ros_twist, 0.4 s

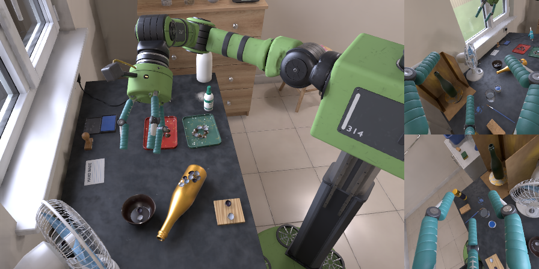R 494 -331 1365, 70 46 -55, 56 -83 1, 62. L 541 95 1375, 4 -99 -13, -98 -7 19, 102. Camera 739 -8 1803, -55 -42 -72, -61 79 0

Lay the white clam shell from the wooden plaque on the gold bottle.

right_twist: {linear: {x: -0.045, y: 0.044, z: -0.229}, angular: {x: -0.24, y: 0.56, z: 0.16}}
right_gripper: {position: 0.043}
left_twist: {linear: {x: 0.000, y: 0.000, z: 0.000}, angular: {x: 0.00, y: 0.00, z: 0.00}}
left_gripper: {position: 0.102}
